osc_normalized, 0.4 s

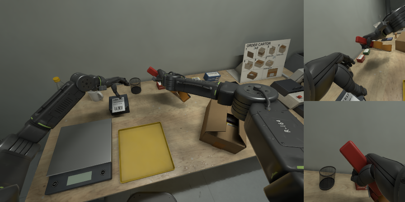R 713 -12 1080, 35 51 -79, 94 -16 31, 0, tips 14 43 93, 17 33 75, 3 27 71, -7 23 71, -19 34 85. L 588 147 1103, 2 -46 -89, -89 39 -22, 72, tips 13 3 104, 18 -81 105, 3 -82 105, -11 -82 103, -23 -83 89. Base. Head 0 49. Camera 136 1 1539, 66 0 -75, 0 -100 0

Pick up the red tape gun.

[0.140, -0.167, 0.329, 0.186, -0.113, -0.114, 1.00, 0.000, 0.000, 0.000, 0.000, 0.000, 0.000, 0.000, 0.000, 0.000, 0.000, 0.000, 0.000, 0.000, 0.000, 0.000, -0.213, 0.069, 0.136, 0.110, -0.230, -0.325, -0.77, 0.000, 0.000, 0.000, 0.000, 0.000, 0.000, 0.000, 0.000, 0.000, 0.000, 0.000, 0.000, 0.000, 0.000, 0.000, 0.000, 0.000, 0.000, 0.000, 0.000]
